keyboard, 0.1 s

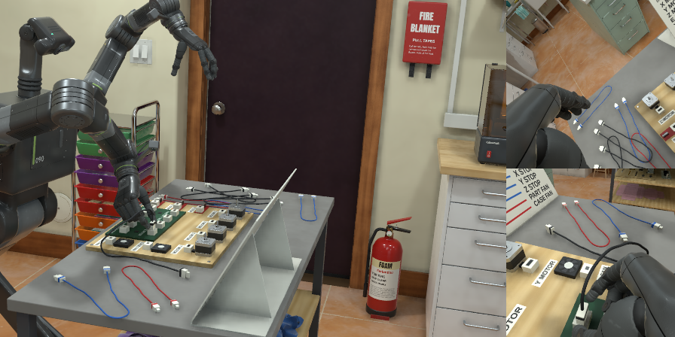R -239 588 1668, 56 81 -17, -23 -5 -97, 17, tips 15 24 124, 15 70 125, 6 43 73, -10 41 64, -22 39 58. L -170 237 2008, 0 100 0, -93 0 36, 96, tips 15 12 123, 21 -106 124, 4 -106 125, -13 -107 122, -28 -104 102. Base. Camera 1498, 1 25 97, 100 -5 0

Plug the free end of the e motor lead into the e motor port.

R> a1 r8 s3 i3 e6 l2 x1
